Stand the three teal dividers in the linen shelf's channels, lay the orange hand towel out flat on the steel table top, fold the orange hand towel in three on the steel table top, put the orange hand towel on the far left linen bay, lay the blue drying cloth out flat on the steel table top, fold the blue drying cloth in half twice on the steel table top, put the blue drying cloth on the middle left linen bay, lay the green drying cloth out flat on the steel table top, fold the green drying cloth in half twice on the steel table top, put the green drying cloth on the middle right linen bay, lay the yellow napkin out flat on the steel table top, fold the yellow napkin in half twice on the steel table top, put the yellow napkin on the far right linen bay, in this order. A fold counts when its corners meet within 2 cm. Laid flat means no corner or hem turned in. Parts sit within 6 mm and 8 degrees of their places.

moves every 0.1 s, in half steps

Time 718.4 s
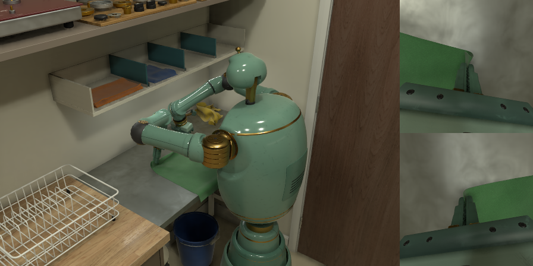C529 R479757699516597519578499438003e534677711 L444756650483596478421500562003e442685593

hold
hold
hold
R494502501498500500500 L494504501502500500500
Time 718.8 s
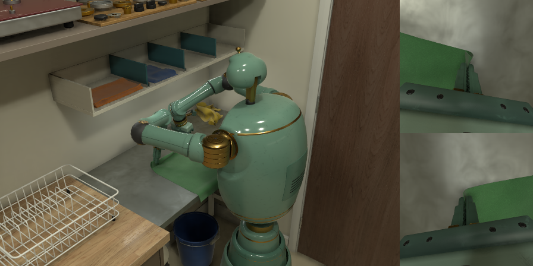C529 R479757699516597519578499438003e534677711 L445757650483596478421500562003e442685593

R487504505497500503500 L488506503503500497500
R480506511497500505500 L481508507505500497500
R473508517495500505500 L478508510507500494500
R468508519493498506500 L472510513509500494500
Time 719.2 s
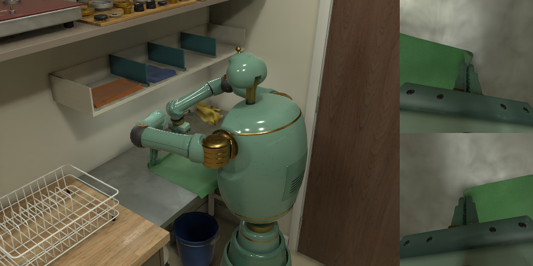C529 R474759702513598515578499438003e533680711 L440758652487598482421501562003e441687592

R466508521493498506500 L470510518511500493500
R467508523494500508500 L470512520509500494500
R467508523494500508500 L471512522507500496500
R471508522495500505500 L472510522507500496500
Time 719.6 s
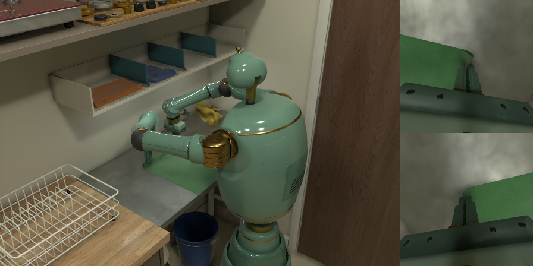C529 R466761707508599509579499438003e531685709 L433761657492599488421501561003e441692592

R474508521495500505500 L474508521507500496500
R479506516 L480508518
R486504512499500502500 L486506512504500499500
R494502508499500502500 L493502506
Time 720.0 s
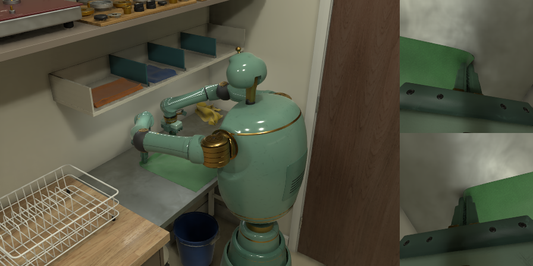C529 R463762710506600507579499438003e529689707 L429762660494599492421501561003e443694594

hold
hold
hold
R497496503500500502517 L496496501500500500517
R493496506499500502536 L493494504502500500536
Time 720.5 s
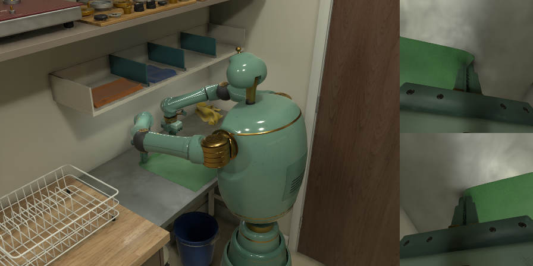C529 R462762710505600507579500438014e529689707 L429762660494599492421500561011e443694594

R493494506 L492494508504500499500
R493494504498500500519 L492494508503500497519
R493494504499500502500 L492494508
R495496505497500503500 L491496506502500500500
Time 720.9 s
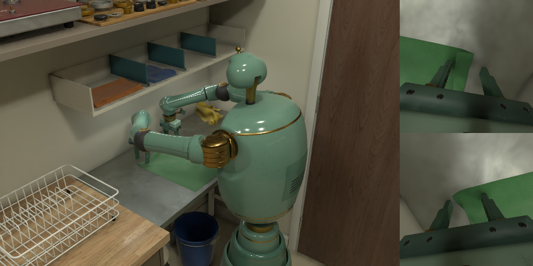C529 R460761711504600505579500438058e528689706 L427761662496600494421500562058e444694596

R497496505
L500498500
hold
hold
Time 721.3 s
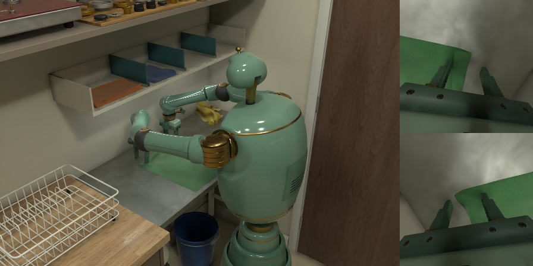C529 R460761712504600504579499438058e528690706 L426761663496600494421500562058e444694596

hold
R500488500500500500496 L496488501501500498496
R498476499500500502492 L490480502503500497492
R495474497499500502500 L490474502503500497500
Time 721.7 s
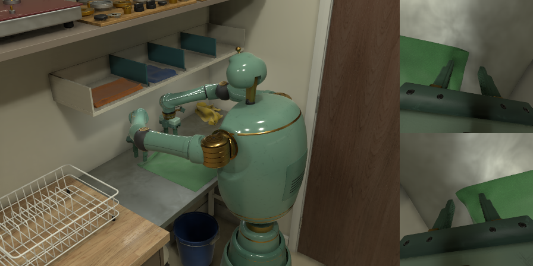C529 R459758712503600504579500438050e529688706 L425758663497600496421500561050e443694596

R498478499 L492476502503500497500
L494484501
R500494500
hold
hold
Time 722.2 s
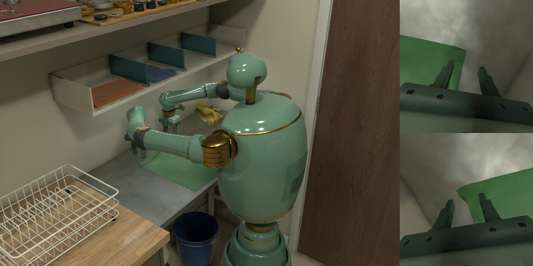C529 R459756712503600503579500438050e529687706 L424756663498600497421500562050e443692595

R501500498 L505498495500500502503
R501502496 L510498491502500501495
R501502496500500502500 L514500488502500501500
R501504496 L517502485503500503495
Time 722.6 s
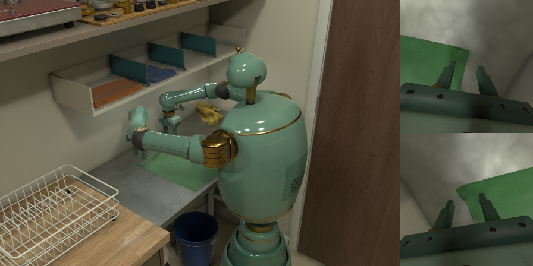C529 R459756711502600503579500438050e529687706 L425756662497600498421499561045e442692592

R501506498502500501500 L520504482503500503500
R501508496503500503500 L520504482503500503496
R501508496 L517506485503500503500
R501512498500500502500 L514506488503500503497
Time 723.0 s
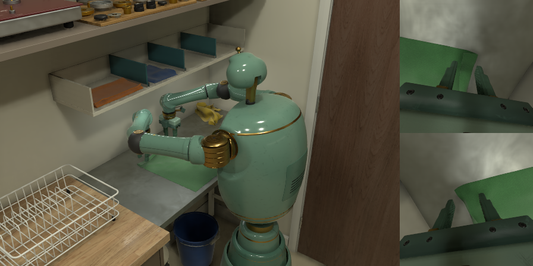C529 R459758711500600504579502439050e530688707 L429757659494600500421495561037e439692587

R501514498 L508510492
R501516496 L505516495500500502500
R501518498 L505518497
R502518500 L505518497500500500496
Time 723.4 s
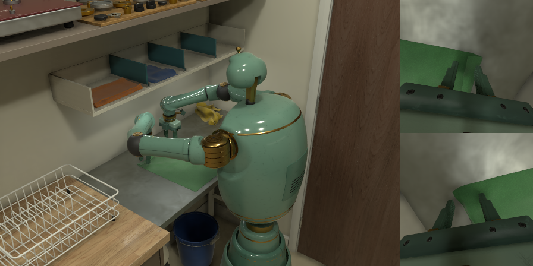C529 R459761710500600504579503438050e529690707 L430760658492600501421493561034e438694585

R500516498 L503516497
R500512498e498500499 L501514498
Re498496500 Le500498500
R501504498 L500502500
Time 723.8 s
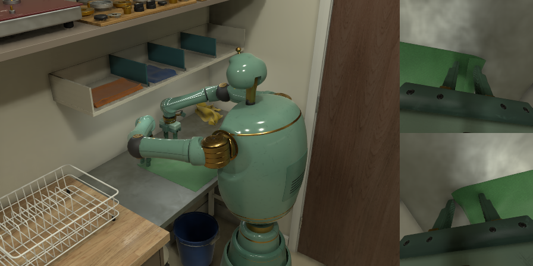C529 R459764710500600504579503438050e529690707 L431763657492600501421493561030e438695585

hold
hold
L493498506500500500516
L485498512500500500528
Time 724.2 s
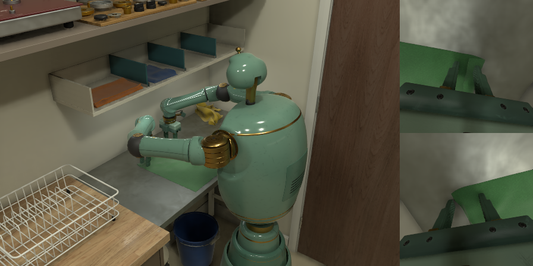C529 R459764710500600504579503438050e529690706 L430763658492600501421493561041e439695586

L483498515
L483500513
L485500512
L486500510500500500492
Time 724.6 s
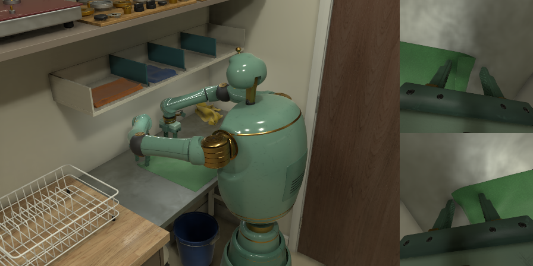C529 R459764710500600504579503438050e529690706 L427763661493600501421493561058e440695589

L488500509
L488500511500500502494
L486500512
L484498510502500500494
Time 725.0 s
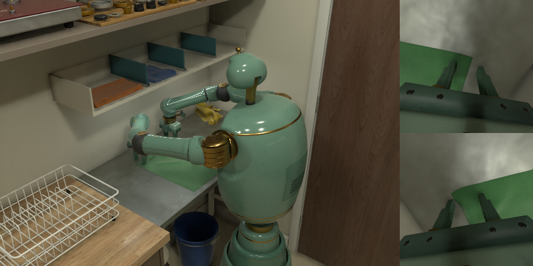C529 R459764710500600504579503438050e529690706 L424763663492600501421493561043e442696592

L485498512
L485498512500500500494
L486498510
L486498510500500502496
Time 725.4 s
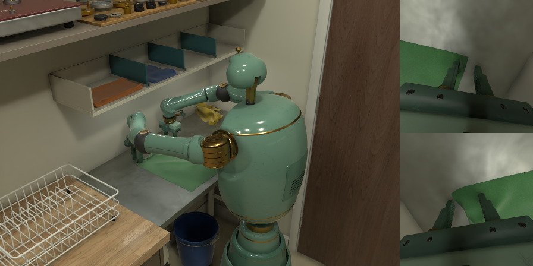C529 R459764710500600504579503438050e529690706 L420763665493600501421494562031e444697596

L485500512
L483500515
L483500515
L486500512
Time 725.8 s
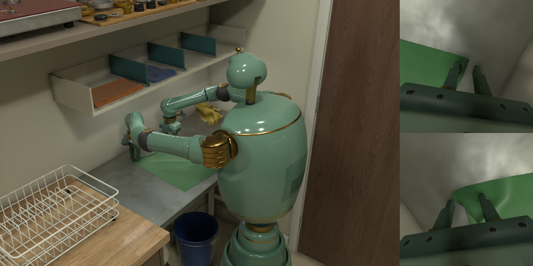C529 R459764710500600504579503438050e529690706 L417763668493600501421493561027e447697601

L493500506
L497500503500500500503
hold
L500498500500500500495
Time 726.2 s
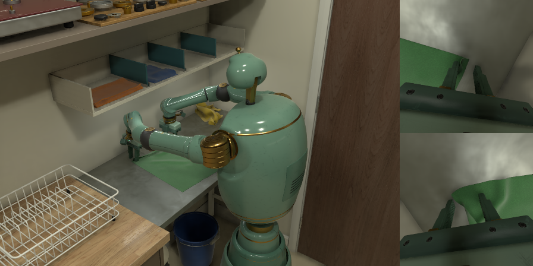C529 R459764710500600504579503438050e529690706 L415763669493600501421494561030e449697603

hold
hold
hold
R501492498502500501503
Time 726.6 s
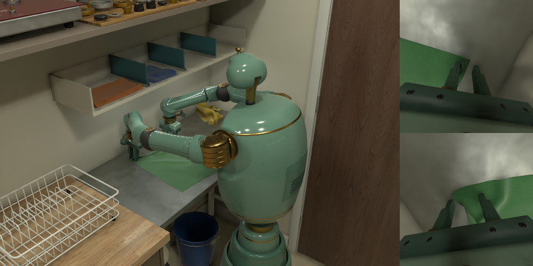C529 R459764710500600504579503438050e529690706 L415763669493600501421494561025e448697603

R503482497502500501494
R505472495500500502500
R510472489498502500500
R511476479494504501500
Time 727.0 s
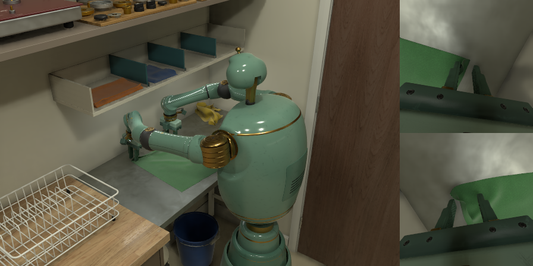C529 R460759709499600505578503438044e531687709 L415763669493600501421493561025e448697603

R512484466493504504500 L502500500
R515488455491506506500
R515490447491506504503
R513492439491506504500
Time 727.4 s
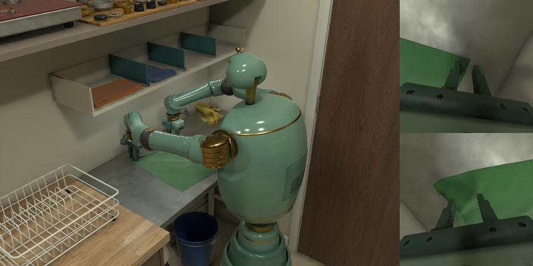C529 R463756700496600499576503435047e535684712 L416763669493600501421494561025e448697603

R512494433491506504494
R511494431491506504500
R509494432491506504500e498488499
R506496434491504504500
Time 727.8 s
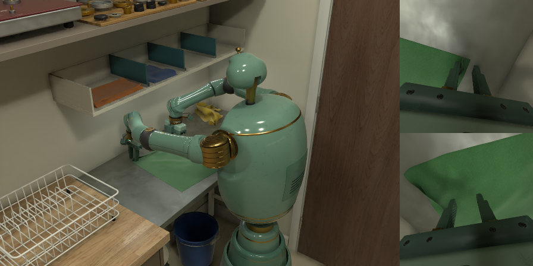C529 R465755685492599493572501431041e536682713 L416763669493600501421494561025e448697603

R503498437493502504500
R499500438493502504500
R495500439495502503500
R494502436495500503500
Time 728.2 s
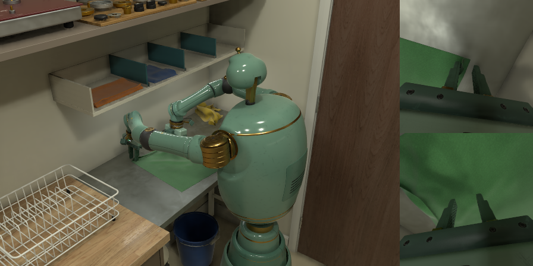C529 R465755674489599489571500430041e533682711 L415763669493600501421494561025e448697603

R491504434495500505500
R488504437
R486502438497500503500
R485502440495500505500
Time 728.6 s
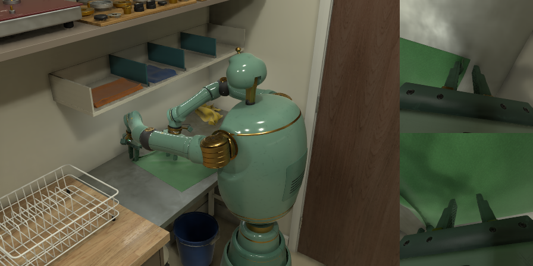C529 R463756658486598486571500430041e528683705 L416763669493600501421494561025e448697603

R483504442495500505500
R484506453495498505500
R487508464495500505500
R490516476
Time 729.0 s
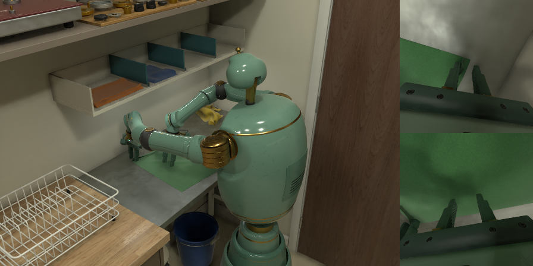C529 R459758648483597482571500430041e524686701 L415763669493600501421494561025e448697603

R492524484e490512484
R495528489e493514487
R496524493e496516493
R499514496e498510499
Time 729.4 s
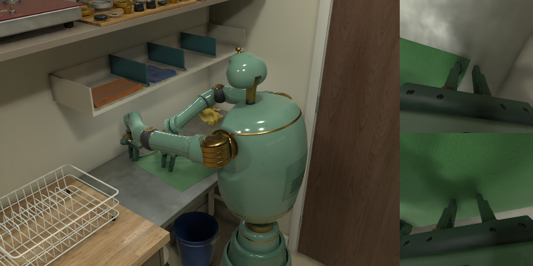C529 R458763645482597482571500430041e522689698 L416763669493600501421494561025e449697603

R500504500e500502500
Re502502500
hold
hold
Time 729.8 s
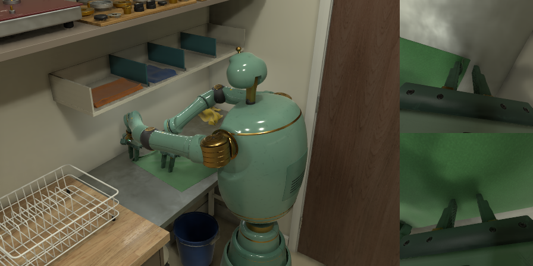C529 R457763645482597482571500430041e522689698 L416763669493600501421493561025e449697603

R504504499500498500500
R506504499
R510504498500498500500
R514504497500496500500
